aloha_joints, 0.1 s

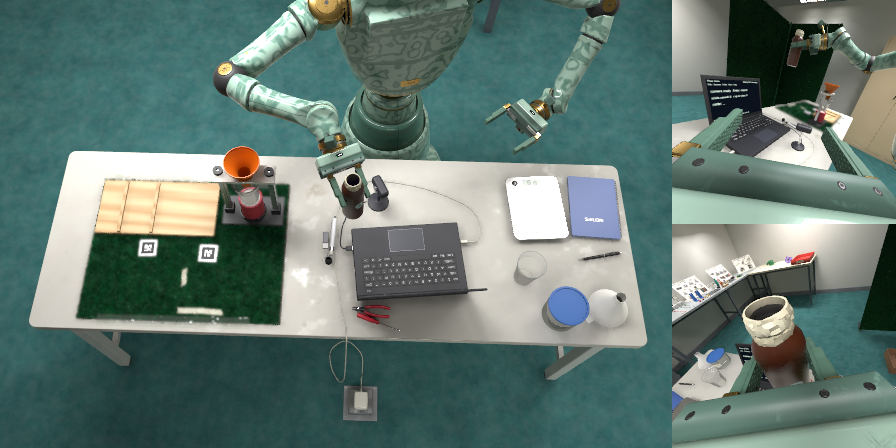R joints 66 68 -56 121 45 -57 73, 591 -292 432, 93 16 -34, 16 -99 -1, 53. L joints 73 71 -115 107 -130 -54 35, 409 197 255, 37 -93 2, -93 -37 1, 110. Torso joints 341. Base. Camera 1268 -504 1801, -41 10 -91, 24 97 0
[1.280, 1.236, -2.012, 1.872, -2.278, -0.938, 0.610, 1.00, 1.154, 1.193, -0.983, 2.119, 0.793, -0.994, 1.267, 0.48, 0.341, 0.000, 0.000, 0.000]

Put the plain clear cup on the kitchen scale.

[1.280, 1.237, -2.012, 1.873, -2.278, -0.938, 0.609, 1.00, 1.155, 1.194, -0.982, 2.122, 0.793, -0.995, 1.268, 0.39, 0.341, 0.021, 0.048, -0.019]
